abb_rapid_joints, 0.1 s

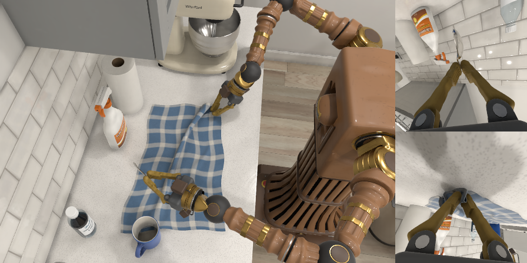R joints 107 26 65 110 63 49 -112, 521 -27 18, 51 30 -81, -50 86 0, 2. L joints 112 65 65 92 -144 -5 63, 670 354 210, 93 -34 -14, 34 94 0, 1. Torso joints 360. Camera 487 723 1118, 7 -51 -86, -99 -14 0
T_ROB_R: MoveAbsJ [107.4,26.3,64.9,109.9,62.9,48.8,-112.2], vmax, fine, tool0;
T_ROB_R: g_MoveTo 2.0;
T_ROB_L: MoveAbsJ [112.0,65.2,65.3,91.7,-143.9,-4.5,62.7], vmax, fine, tool0;
T_ROB_L: g_MoveTo 1.2;
Set_torso [360.2];

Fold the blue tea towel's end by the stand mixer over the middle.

T_ROB_R: MoveAbsJ [107.3,26.2,64.9,109.8,62.8,48.7,-112.2], vmax, fine, tool0;
T_ROB_R: g_MoveTo 4.6;
T_ROB_L: MoveAbsJ [108.1,68.1,68.3,87.2,-144.0,-0.3,60.4], vmax, fine, tool0;
T_ROB_L: g_MoveTo 0.0;
